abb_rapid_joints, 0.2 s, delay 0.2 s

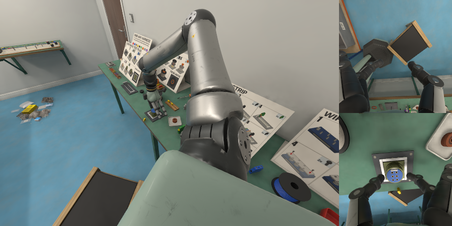R joints -37 125 0 92 -48 28 -41, 457 -566 52, -3 2 -100, -90 43 4, 50, tips 0 -35 145, 23 102 130, 0 33 146, -23 103 129. L joints 138 30 -123 119 -66 33 -41, 454 149 214, 0 0 -100, 82 -57 0, 57, tips 0 38 145, 23 -102 130, 0 -36 146, -23 -99 133. Torso joints 657. Base. Head -63 43. Camera 92 -75 588, 33 -65 -69, -89 -46 0
T_ROB_R: MoveAbsJ [-36.9,125.3,0.3,91.8,-48.4,28.0,-40.6], vmax, fine, tool0;
T_ROB_R: g_MoveTo 49.7;
T_ROB_R: Set_thumb [0.0,-34.5,144.6];
T_ROB_R: Set_index [23.0,102.2,129.6];
T_ROB_R: Set_middle [0.0,32.8,146.3];
T_ROB_R: Set_ring [-23.0,103.1,128.7];
T_ROB_L: MoveAbsJ [138.1,30.4,-122.7,118.8,-65.7,32.6,-41.2], vmax, fine, tool0;
T_ROB_L: g_MoveTo 56.5;
T_ROB_L: Set_thumb [0.0,38.1,144.5];
T_ROB_L: Set_index [23.0,-102.2,129.6];
T_ROB_L: Set_middle [0.0,-36.1,146.2];
T_ROB_L: Set_ring [-23.0,-98.7,132.6];
Set_torso [657.0];
Set_base [0.0,0.0,0.0];
Set_head [-62.7,43.3];

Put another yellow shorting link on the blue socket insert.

T_ROB_R: MoveAbsJ [-32.4,125.7,-2.4,91.3,-50.6,30.3,-43.0], vmax, fine, tool0;
T_ROB_R: g_MoveTo 29.1;
T_ROB_R: Set_thumb [0.0,-22.7,144.7];
T_ROB_R: Set_index [23.0,102.4,129.7];
T_ROB_R: Set_middle [0.0,20.8,146.3];
T_ROB_R: Set_ring [-23.0,102.7,129.4];
T_ROB_L: MoveAbsJ [138.1,30.4,-122.6,118.9,-65.7,32.7,-41.1], vmax, fine, tool0;
T_ROB_L: g_MoveTo 57.2;
T_ROB_L: Set_thumb [0.0,38.6,144.4];
T_ROB_L: Set_index [23.0,-102.2,129.7];
T_ROB_L: Set_middle [0.0,-36.5,146.3];
T_ROB_L: Set_ring [-23.0,-102.8,128.6];
Set_base [0.1,0.0,0.0];
